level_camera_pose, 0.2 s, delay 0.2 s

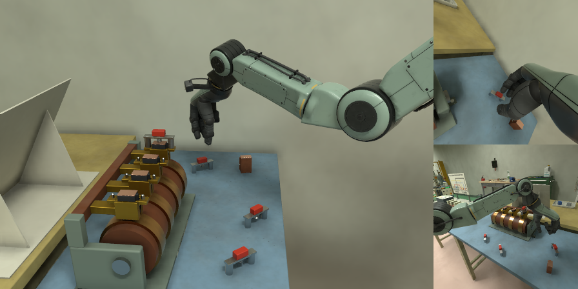R -38 391 1009, 1 100 -1, -39 1 92, 30, tips 19 31 149, 31 81 150, 8 80 150, -13 49 80. Base. Camera 1332, 0 38 92, 100 1 0
R491598502501600499461501592030t500500500i500500500m500500500r500500500 B500500500

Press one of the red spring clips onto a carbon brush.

R489606514500600500457500590030i500499500
